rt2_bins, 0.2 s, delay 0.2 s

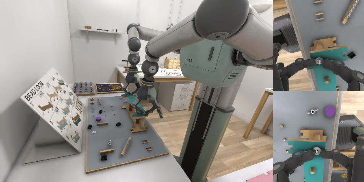R 376 -258 113, 0 1 -100, -100 2 0, 9, tips 0 -17 129, 23 87 141, 0 10 130, -23 92 138. L 409 -19 112, 0 0 -100, 93 -36 0, 11, tips 0 16 129, 23 -83 142, 0 -13 131, -23 -83 142. Camera 720 466 456, -43 -82 -37, -90 43 9

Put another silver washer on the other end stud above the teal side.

0 128 128 128 128 128 128 255 128 128 128 128 130 127 128 128 128 128 129 127 128 128 128 128 128 128 255 128 128 128 128 128 128 128 128 128 128 128 128
